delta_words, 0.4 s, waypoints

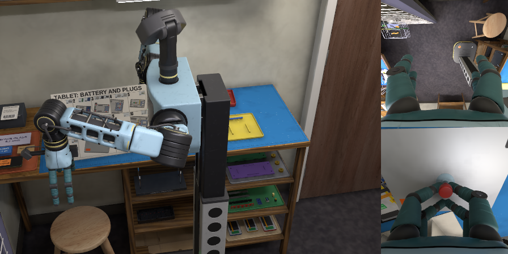R -211 1321 2005, 0 100 -1, 98 0 -18, 5, tips 19 -9 130, 19 13 130, -19 7 127, -19 -3 127. L -336 886 960, 0 100 0, -16 0 99, 112, tips 19 66 131, 19 -66 131, -19 -66 131, -19 66 131. Base. Camera 2227, 0 59 81, 100 -1 0

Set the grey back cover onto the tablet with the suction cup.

R left 138 down 2 near 21 ccw 19 close 5t500521489i500464475m500474482r500526481 L right 0 B500500500
